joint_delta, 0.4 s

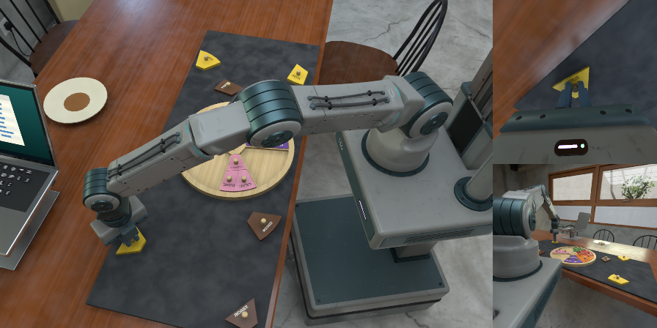R joints -17 64 -16 58 17 60 57, 726 117 764, 0 0 -100, -83 -56 0, 12. Torso joints 450. Base. Camera 499 556 1661, -7 -56 -82, -99 13 -1

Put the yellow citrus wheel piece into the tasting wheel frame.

R499490499501498508501488 B500500500
